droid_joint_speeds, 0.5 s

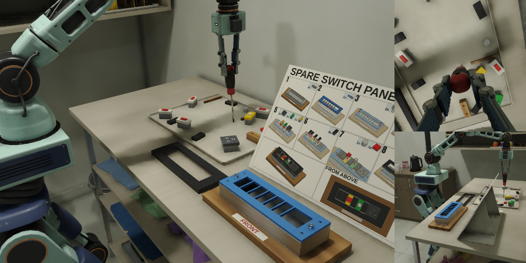R joints 7 50 15 54 -12 77 -81, 675 0 196, 1 1 -100, 100 -6 1, 31. Torso joints 379. Base. Camera -70 -933 545, 49 76 -44, 82 -56 -6

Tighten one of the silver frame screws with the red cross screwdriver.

[0.06, -0.02, 0.00, 0.03, 0.01, -0.02, -0.05, 0.80, 0.000, 0.000, 0.000, 0.000]
